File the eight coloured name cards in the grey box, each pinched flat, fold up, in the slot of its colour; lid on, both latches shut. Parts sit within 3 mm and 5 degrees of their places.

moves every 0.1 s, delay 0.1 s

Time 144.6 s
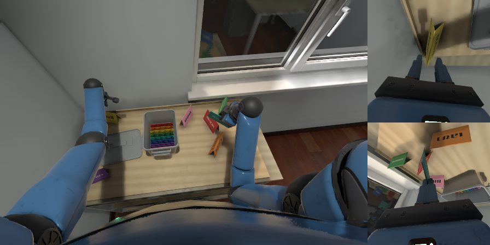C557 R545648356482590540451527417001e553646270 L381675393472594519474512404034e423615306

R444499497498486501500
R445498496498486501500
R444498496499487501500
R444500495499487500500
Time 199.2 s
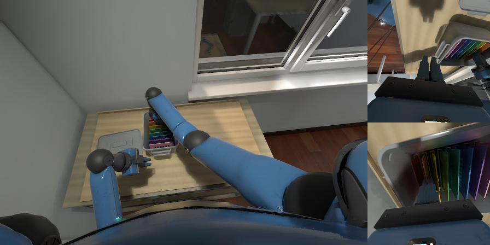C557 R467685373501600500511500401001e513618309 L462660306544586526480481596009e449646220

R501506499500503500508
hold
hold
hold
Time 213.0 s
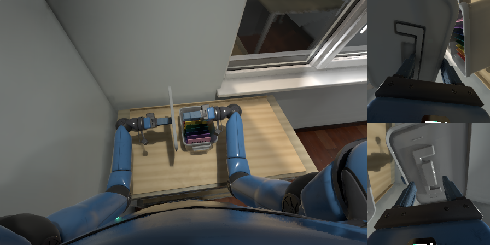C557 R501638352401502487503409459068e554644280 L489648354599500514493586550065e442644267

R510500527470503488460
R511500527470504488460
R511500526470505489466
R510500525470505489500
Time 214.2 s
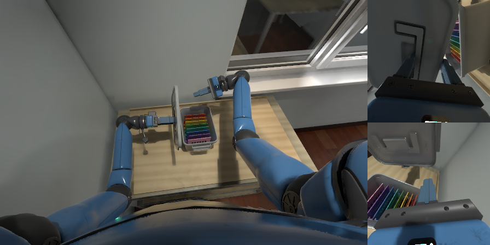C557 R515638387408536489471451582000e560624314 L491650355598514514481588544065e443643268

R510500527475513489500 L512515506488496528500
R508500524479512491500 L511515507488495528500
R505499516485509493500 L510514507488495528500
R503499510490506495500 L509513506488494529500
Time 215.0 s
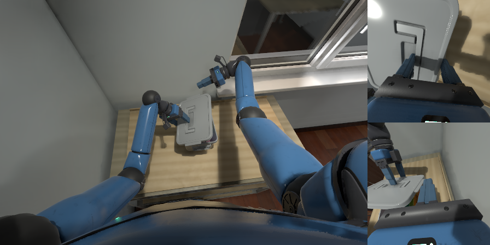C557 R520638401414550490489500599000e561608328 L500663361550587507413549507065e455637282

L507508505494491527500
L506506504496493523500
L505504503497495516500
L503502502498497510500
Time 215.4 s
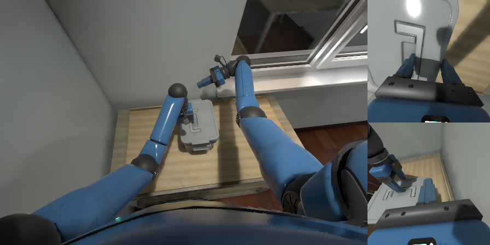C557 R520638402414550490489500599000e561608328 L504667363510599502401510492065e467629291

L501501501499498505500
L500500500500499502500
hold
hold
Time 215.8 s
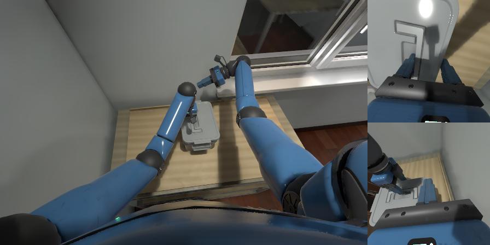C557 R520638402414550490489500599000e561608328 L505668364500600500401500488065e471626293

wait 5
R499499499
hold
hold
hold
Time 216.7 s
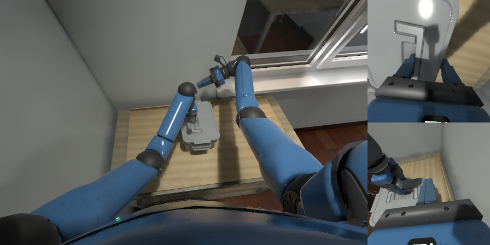C557 R519638401414550490489500599000e561608328 L505668364500600500401500488065e471626293

L499504500502500499500
L499508500503500497500
L500509500503500496500
L500508501502500497500
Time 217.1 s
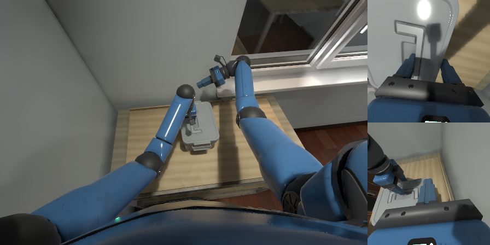C557 R519638401414550490489500599000e561608328 L504671364502600503401503488065e470627292

L500509500
L500509499501500499500
L501506500
L501503500
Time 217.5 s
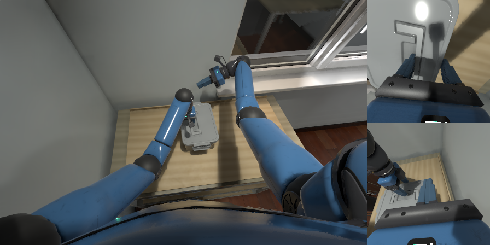C557 R519638401414550490489500599000e561608328 L504675364505600504401505488065e469629290

L501501498
L501501496500500500500
L501501497499500500500
L501501498498500500500
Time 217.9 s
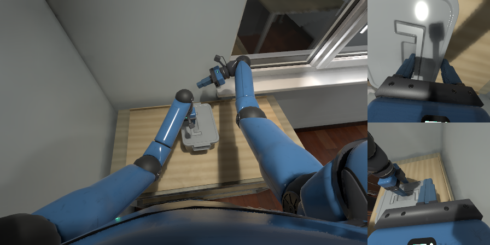C557 R519638401414550490489500599000e561608328 L505675363504600504401505488065e469629290

L500501499
L500501499499500499500
L498500499
L496500500
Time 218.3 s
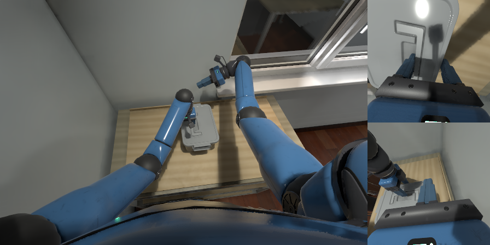C557 R519638401414550490489500599000e561608328 L505676363505600501401505488065e469629290

L496500500499500502500
L497500499499500503500
L499501499500500503500
L500501500500500503515
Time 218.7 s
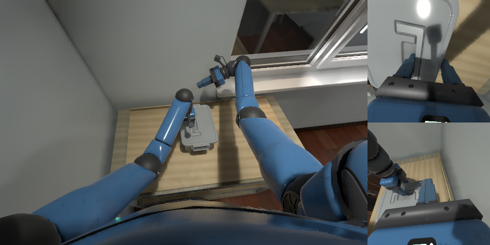C557 R519638401414550490489500599000e561608328 L503676363502600501401502488065e469628291

L500501500
hold
hold
L499498499
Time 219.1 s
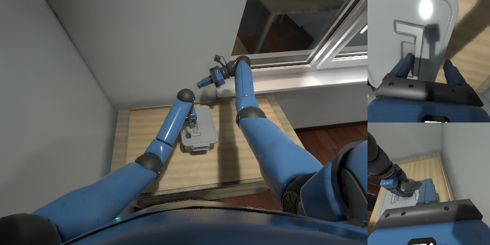C557 R519638402414550490489500599000e561608328 L504676363500600501401500488080e470628291

L498487497500498498500
L497476494500494496460
L494474487500485490460
L492478480499477485460
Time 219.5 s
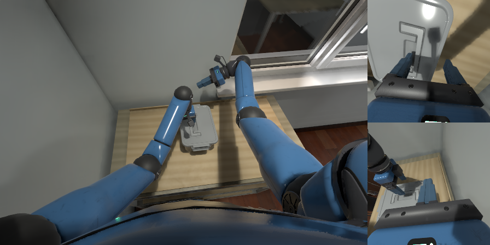C557 R519638401414550490489500599000e561608328 L502669361505600501402505481080e468629290

L490482476497474482500
L491483476496474481460
L492483477494474481460
L494482478492475481460
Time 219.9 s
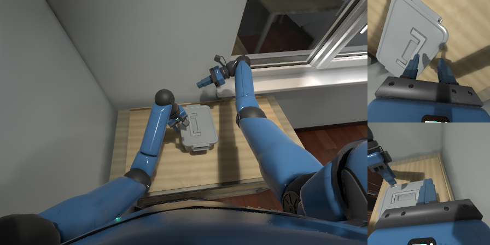C557 R519638402414550490489500599000e561608328 L499661351531595504421528445041e459637281

L494481478490476481460
L493480478489477481500
L492479477487477481500
L491480476486478480500
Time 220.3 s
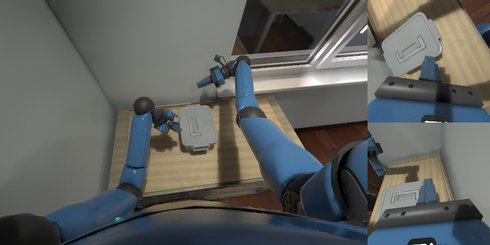C557 R519638401414550490489500599000e561608328 L495653341555583507456535417000e451642270

L491480476485480480500
L491481478483481480500
L492481480482483480500
L493481481483485482500
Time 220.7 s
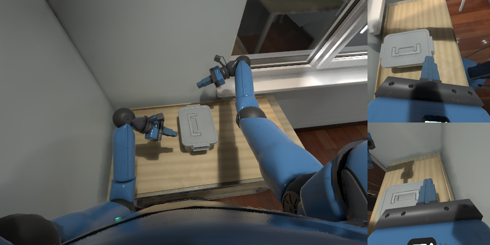C557 R519638402414550490489500599000e561608328 L491644332575565509494520402000e446646259

L495485486487489486500
L497491490491494490500
L498494494494497494500
L499497497497498497500
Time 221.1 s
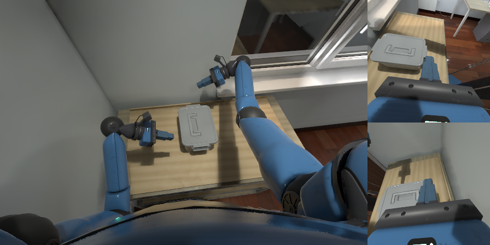C557 R519638402414550490489500599000e561608328 L489638326585552510510502401000e445647251

hold
L500500500499500500500
hold
hold
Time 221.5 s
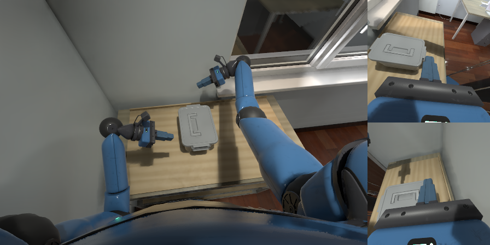C557 R519638401414550490489500599000e561608328 L489638325586551510511499401000e445647250

B500499500
B500492500
B500479500
B500467501
B501465501
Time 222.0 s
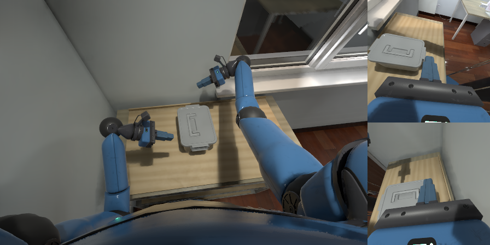C557 R520637402414550490489500599000e564608328 L490638325586550509511499401000e447647250

B501472500
B500485499
hold
hold
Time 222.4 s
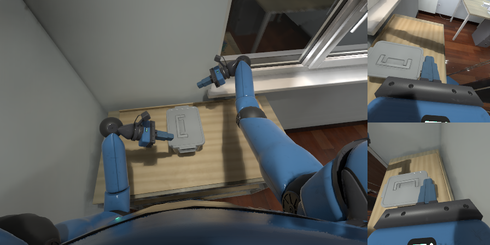C557 R518638401413549490489500599000e557608327 L487638325585552509511499401000e441647249

hold
hold
hold
hold
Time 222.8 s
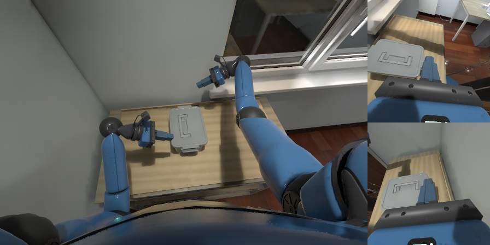C557 R520637402414550490488500599000e563608328 L490638326586550510511499401000e447647251

hold
hold
hold
B500500500
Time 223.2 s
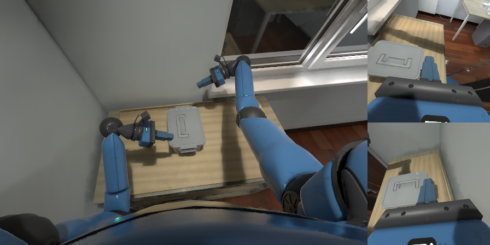C557 R519638401414549490489500599000e560608328 L489638325586551509511499401000e444647250

R501502500 L501502500
R503508500e500508500 L503508500e500508500
R503515500e500517500 L502515500e500516501
R500521500e500521500 L500520500e500521500
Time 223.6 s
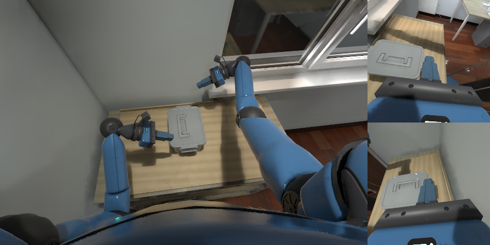C557 R519638402414550490489500599000e561608328 L489638325586551509511499401000e445647250

R498524500e500520500 L498524500e500521498
R498525500e500520500 L498526500e500521497
R500522500e500520500 L500522500e500521499
R501519500e500520500 L501519499e500520500
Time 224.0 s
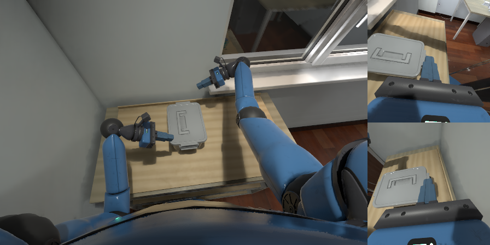C557 R520640401414550490489500599000e561608328 L489640325586551509511499401000e445647249

R501519500e500520500 L501519499e500520500
R500520499e500521500 L500520500e500520500
R500520499e500521500 L500520500e500520500
R500519500e500520500 L499519500e500520501
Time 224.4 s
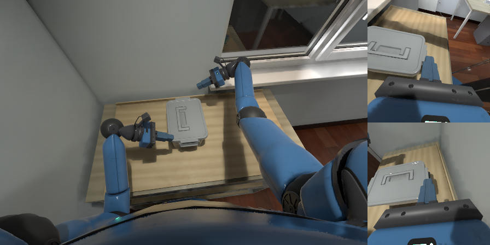C557 R519640401414550490489500599000e561608328 L489640325586551509511499401000e445647249

R500519500e500520500 L500519499e500520500
R500520500e500520500 L500520500e500520500
R500519500e500520500 L500519500e500520500
R500518500e500520500 L500518500e500520501
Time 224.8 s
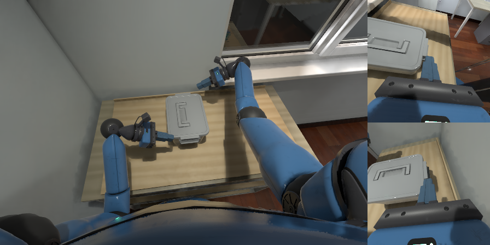C557 R520640401414550490489500599000e561608328 L489640325586551509511499401000e445647249

R500514500e500520500 L500514500e500520503
R500509500e500515500 L500509499e500515503
hold
R500499499 L500500500
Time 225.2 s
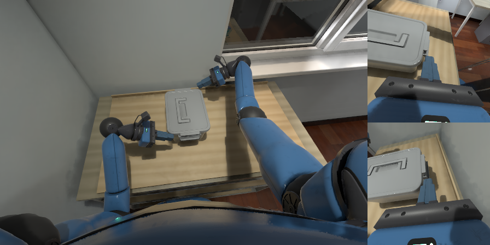C557 R520638401414550490489500599000e561608328 L489638325586551509511499401000e445647250

hold
hold
hold
hold
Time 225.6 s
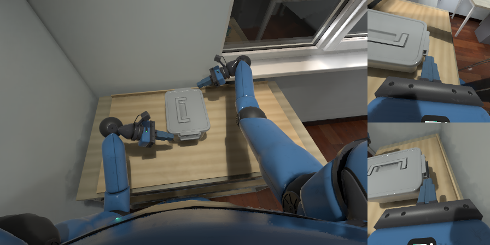C557 R519637401414550490489500599000e561609328 L489638325586551509511499401000e445647250

hold
R500500500
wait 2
R499513499
R499527498
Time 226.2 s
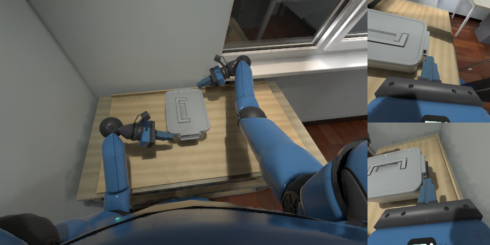C557 R519638402414550490489500599000e561608328 L489638325586551509511499401000e445647250

R498529497
R497524498
R491519497
R484513497 L500502500
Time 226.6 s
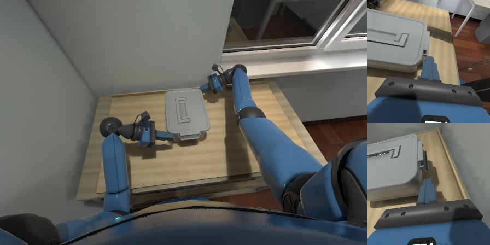C557 R518650400414549490489500599000e561609328 L489638325586551509511499401000e445647250

R480509496 L500514499
R480506496 L500525499
R487499496 L500528500
R495492498 L501524501501499500500
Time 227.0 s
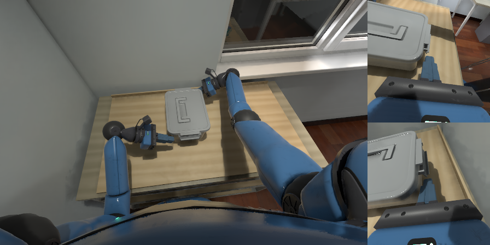C557 R510654399414550490488500599000e557611326 L489645325586551509511499401000e445648247

R500492502 L508518501
R500494505 L515513502
R499494507 L519510503
R499494507 L519508503
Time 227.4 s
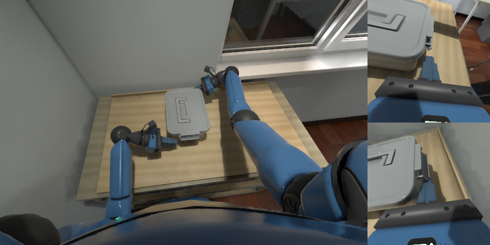C557 R509651400414550490489500599000e556611327 L493653326586551510512500401000e445648244

R499493507 L512499502
R500493506 L504490501
R500495503 L500490498
L500494495
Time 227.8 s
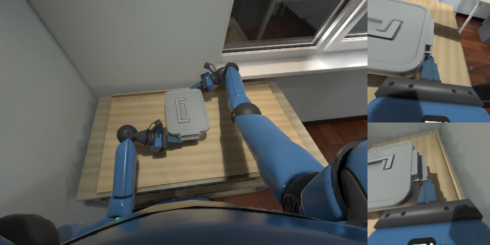C557 R509648403414550490489500599000e556606330 L498652327586551510512500401000e446648245

L501494493
L502494491
L502493491
L501492493
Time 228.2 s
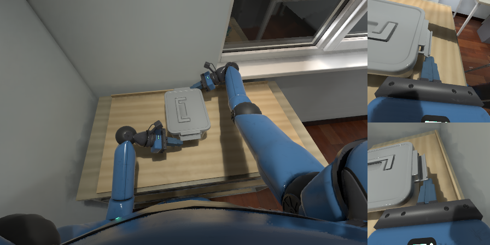C557 R509648403414550490489500599000e556605330 L498650324585551510512500401000e446648243

R500497501 L501492496
R500494502 L501493498
R500492502 L500492499
R500492500 L500491500
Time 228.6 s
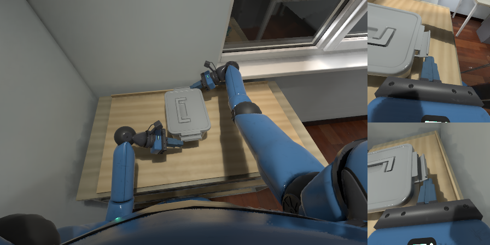C557 R509646404414550490489500599000e556605331 L499646322586551510512500401000e446648242

R500492498 L500491501
R500492496 L499492502
R500494495 L499495504
R500496495 L499497505
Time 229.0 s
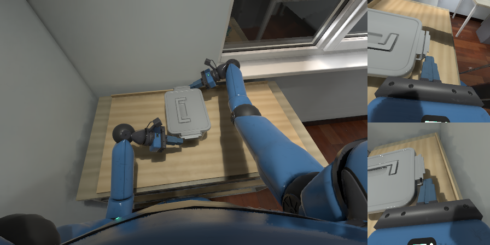C557 R509643403414550490489500599000e556607329 L498643323586551510512500401000e446648244

R500499496 L500498505
R500499497 L500499504
hold
L500499502
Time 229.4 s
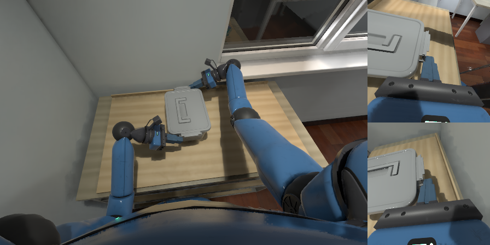C557 R509643402414550491489500599000e556609327 L498642324586551510511500401000e446648246

R498499503 L501499496
R498498509 L501498490
R504492512 L496494487
R511487511 L489488490
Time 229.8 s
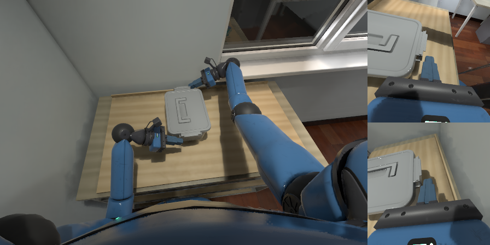C557 R509642405414550490489500599000e556605330 L498642322586551510512500401000e446648244

R520481509 L480481492
R525478506 L474477494
R522478504 L477479495
R517479502500500499540 L482480497501500499540
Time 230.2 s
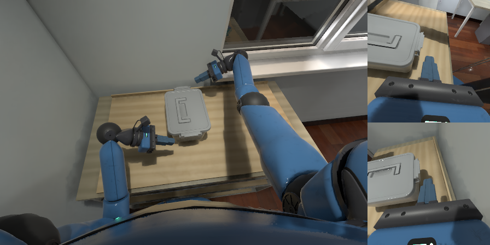C557 R518634408414550490489500599000e560597335 L489633318586551511513500401000e445648245

R517476502500500499540 L483475498503499498540
R520473502500500500540 L481471497505498498540
R517476501500499501540 L484476498504498498540
R511483500500499500540 L490485499502499499540
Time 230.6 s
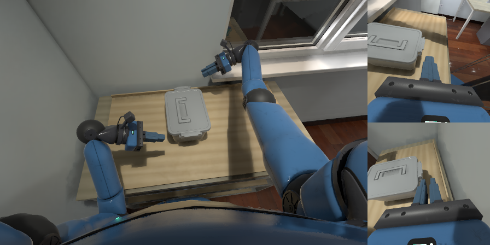C557 R526623409414550490489500599019e564594336 L481622317586548516515505401000e444647249

R505491500500500500530 L495493500501500499540
L498498500501500500540
L500499500500500500538
hold
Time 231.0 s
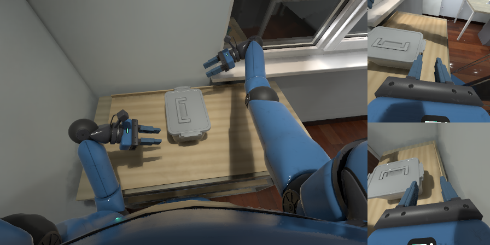C557 R528620409414550490488500599056e566592336 L479620317587547517516507401040e443647251

hold
hold
hold
hold
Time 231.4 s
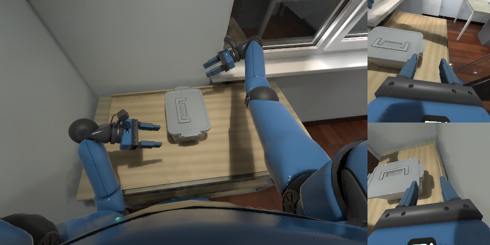C557 R528620409414550490488500599056e566592336 L479619317587547517516506401057e443647251

hold
hold
hold
hold
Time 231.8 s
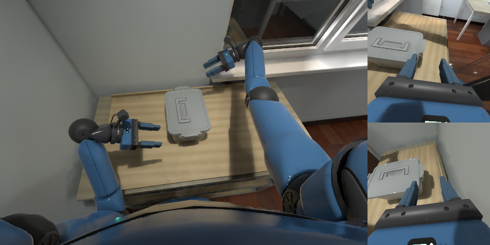C557 R528620409414550490488500599056e566592336 L479620317587547517516506401057e443647251

done
